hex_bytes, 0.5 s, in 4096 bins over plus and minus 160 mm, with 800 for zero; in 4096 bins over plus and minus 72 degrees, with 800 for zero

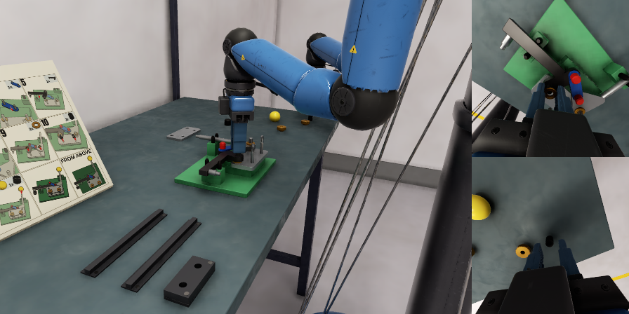R 288 327 1332, 0 100 0, 64 0 77, 30. L 13 296 812, 0 100 0, -17 0 99, 21. Base. Camera 379, 1 37 93, 100 -3 0

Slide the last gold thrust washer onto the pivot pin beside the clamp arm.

800800800800800800AF97FC80E83F8057FE801CDD800800800
